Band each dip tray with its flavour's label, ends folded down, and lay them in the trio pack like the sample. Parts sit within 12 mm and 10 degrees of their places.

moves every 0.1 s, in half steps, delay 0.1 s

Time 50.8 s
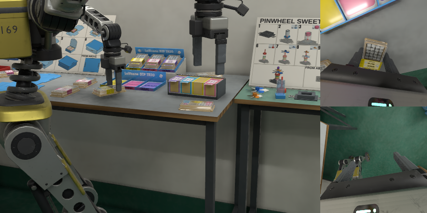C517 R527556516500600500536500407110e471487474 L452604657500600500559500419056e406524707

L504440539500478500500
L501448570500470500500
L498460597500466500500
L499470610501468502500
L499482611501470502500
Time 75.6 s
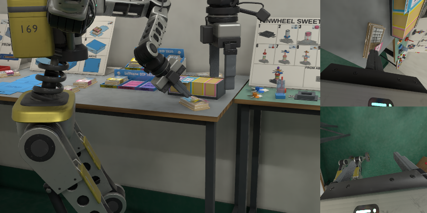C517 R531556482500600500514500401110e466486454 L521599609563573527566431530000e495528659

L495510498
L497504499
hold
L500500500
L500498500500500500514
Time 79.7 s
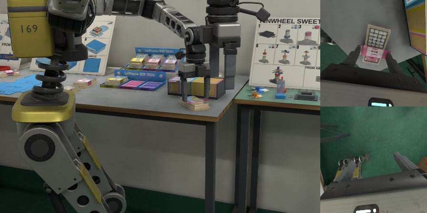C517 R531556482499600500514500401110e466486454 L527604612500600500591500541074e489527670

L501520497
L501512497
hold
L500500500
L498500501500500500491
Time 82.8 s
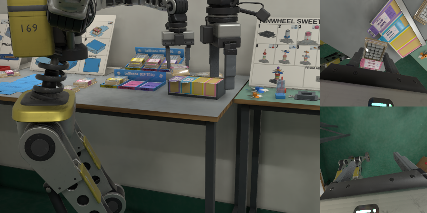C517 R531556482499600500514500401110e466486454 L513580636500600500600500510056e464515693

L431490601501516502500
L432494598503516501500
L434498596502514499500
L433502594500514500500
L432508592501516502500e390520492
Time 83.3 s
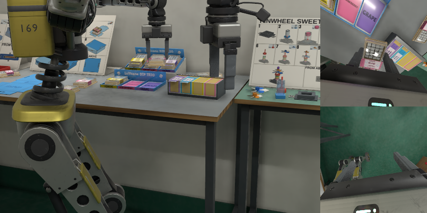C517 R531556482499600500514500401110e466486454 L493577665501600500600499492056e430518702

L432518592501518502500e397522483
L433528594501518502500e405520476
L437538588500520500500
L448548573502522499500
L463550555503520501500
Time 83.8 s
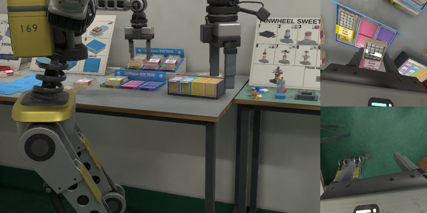C517 R531556482500600500514500401110e466486454 L475582690500600499597499476056e403523697

L479540536501516502500
L493526520500510500500
L498512507
hold
hold
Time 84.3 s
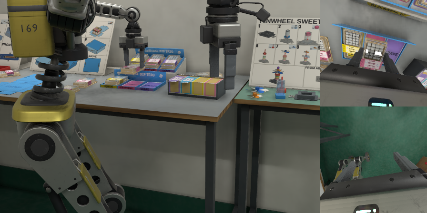C517 R531556482499600500514500401110e466486454 L469592699500600500593500464056e399522696

hold
hold
L502516499
L504532500500502500500
L504538500
L503536501e510504505
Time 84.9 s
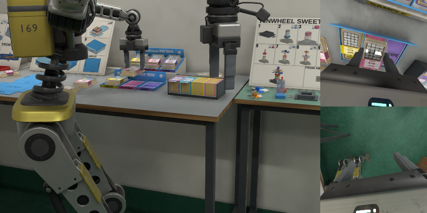C517 R531556482499600500514500401110e466486454 L470595699500600500593500464056e400522696

L501536502
L501534502
L502528499
L499522498
L499512498
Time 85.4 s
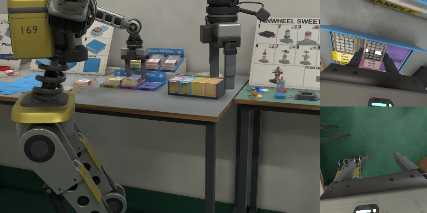C517 R531556482500600500514500401110e466487454 L470604699500600500593500463056e403522698

hold
hold
L500502500500500500514
L500502500500500500510
L500500500
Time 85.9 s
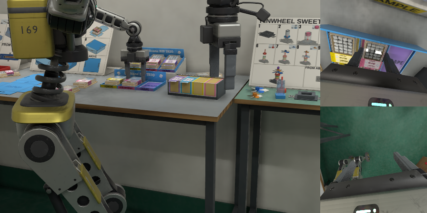C517 R531556482500600500514500401110e466487454 L470606699500600500593500463058e404522698

hold
L502486499
L501464502
L502444499500496500514
L505434496498490501500
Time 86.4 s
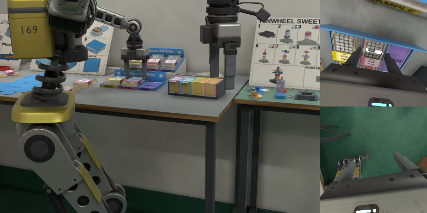C517 R531556482499600500514500401110e466487454 L470602699500600500593500463066e403522697

L521428492496476501500e504506500
L541420491494456502500e530506510
L564416495492442501500
L583418499490434502500
L596428506487428501500
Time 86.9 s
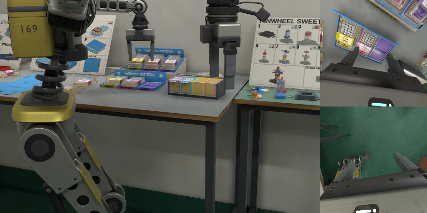C517 R531556482500600500514500401110e466486454 L477584698500600497599500487080e407522699

L604442514488426496500
L609460523490426495500
L614476530489426493500
L619494536490426491500
L623512541492426490500e589484488
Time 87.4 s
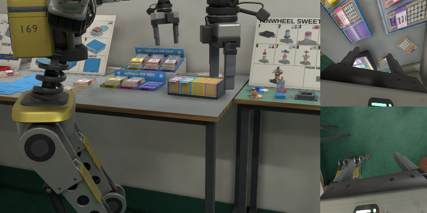C517 R531556482500600500514500401110e466486454 L508568702509599487581501558080e431517702

L619528543494428489500
L614540547498428488500
L603558551498428488500
L592570557499428485500
L572574554501436487500
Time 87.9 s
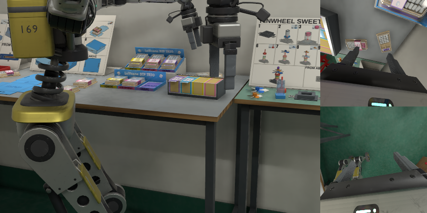C517 R531556482500600500514500401110e466486454 L537574712524597491533501595080e456517696

L545572541503448490500
L526562529503460492500
L516546520504472494500
L509526512503484497500
L502510506
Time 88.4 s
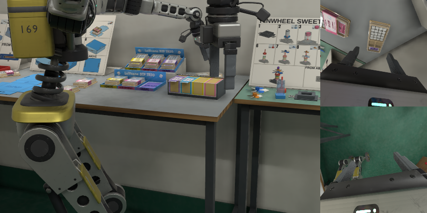C517 R531556482500600500514500401110e466486454 L551591723533594505483501599080e469525690

hold
hold
L496520500
L494540500
L494548500
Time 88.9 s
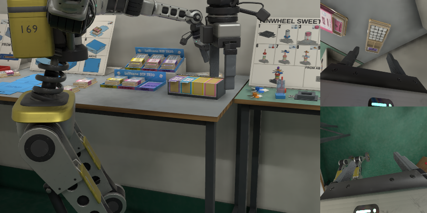C517 R531556482499600500514500401110e466486454 L552594724534594507479500598080e469526689

L498544501
L500540500
L500534500
L500520500
hold
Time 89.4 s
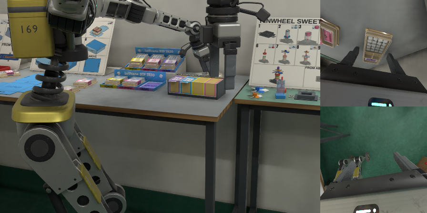C517 R531556482499600500514500401110e466486454 L551606724534594507479500598080e471532687

hold
hold
L500500500500500500473
hold
hold
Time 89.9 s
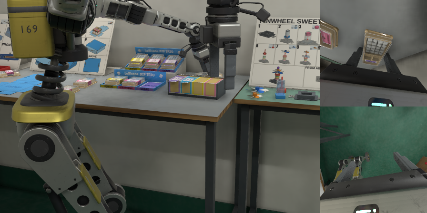C517 R531556482499600500514500401110e466486454 L551607724534594507479500598056e472533686

hold
L498486501
L498460501500500500496
L499434492500506500500
L496420474500516500500
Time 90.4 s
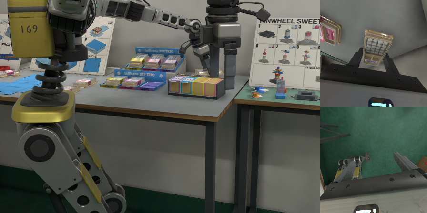C517 R531556482499600500514500401110e466486454 L551603724534594507479500598056e470530688

L492416450500526500500
Re500498500 L484418425500534500500e449450530
L479428405500536500500
L475440394498532501500
L473452388498528501500
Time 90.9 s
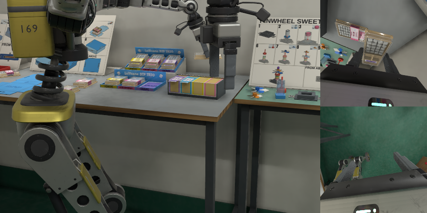C517 R531556482499600500514500401110e466486454 L548582708535594500503499600056e458518696

L469462385498526501500
L467470384498524501500
L462478384499522503500
L458486383499518503500
L455496382498516501500e496492500
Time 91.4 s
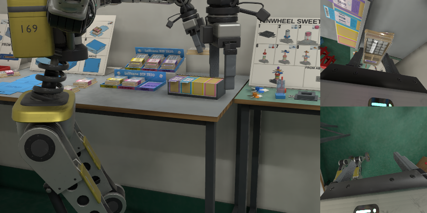C517 R531556482499600500514500401110e466486454 L538571674534594491528499596056e450515699

L455506382498516501500e504492499
L456512384498516501500e516496496
L459520387500514500500e529496491
L461530386500514500500
L463538390500514500500
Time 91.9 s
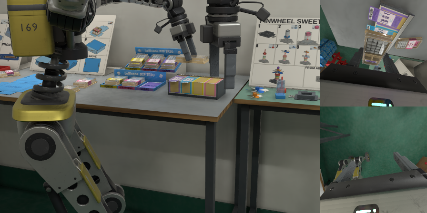C517 R531556482500600500514500401110e467485454 L527574646532594487540499592056e452513698

L463546396498512501500
L465560408498512501500
L470574426498512501500e553524471
L476576449500508500500
L487566471500506500500
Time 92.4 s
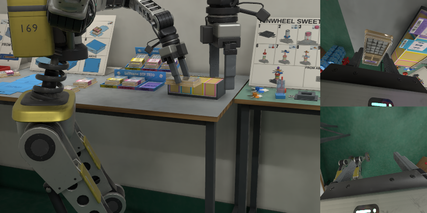C517 R531556482499600500514500401110e466486454 L517590619530594483551500586056e467518691

L495556487
L498548494
L497542497
L496536500
L499526503
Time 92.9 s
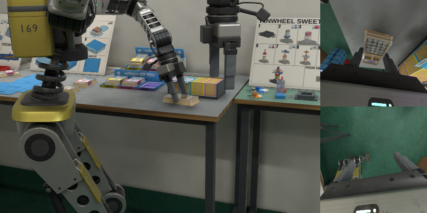C517 R531556482500600500514500401110e466486454 L515604615530594482553500585056e472526687

hold
L500502500
hold
hold
L500500500500500500519
hold
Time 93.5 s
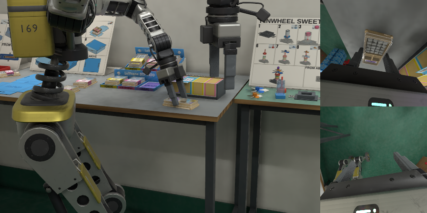C517 R531556482499600500514500401110e466486454 L515607616530594482552500585056e472528687

hold
hold
L500486500
L502462499e500474504
L500444500504500499460
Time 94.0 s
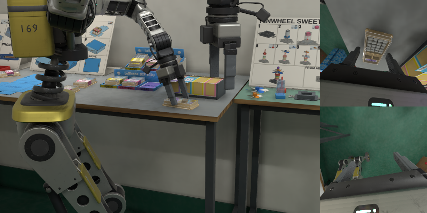C517 R531556482499600500514500401110e466486454 L515605616530594482553500585075e472527687

L494442502511498500460
L487444518526492501465
L483446545546486502500
L477448571558482501500e532454473
L475452593561482498500e522454479
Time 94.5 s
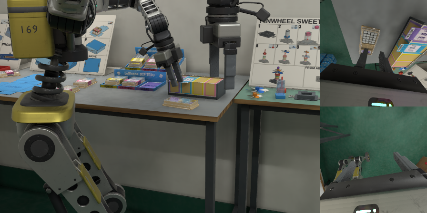C517 R531556482499600500514500401110e466486454 L512589622530595508546479586033e475518685

L473466593557484498500e515468484
L474486574548486497500e520486480
L478502549537490497500
L486506525527494498500
L491506510516496498500
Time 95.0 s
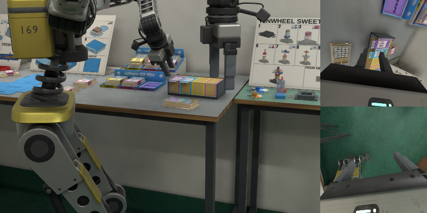C517 R531556482499600500514500401110e466487454 L506584641529581550535442574033e480511680

L496504501
hold
L500502500501500502500
hold
hold
